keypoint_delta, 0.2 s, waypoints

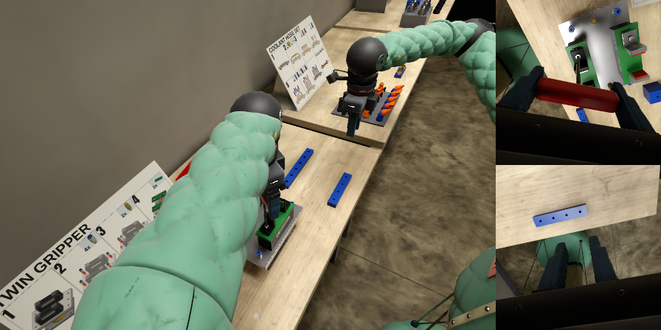R 247 519 650, 0 100 -1, 56 1 83, 28. L -17 478 386, -1 100 0, -40 0 92, 83. Base. Camera 738, -7 70 72, 99 11 0

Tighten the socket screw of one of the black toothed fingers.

R499500499501501502501500502 L499501499550500487453501516 B500500500
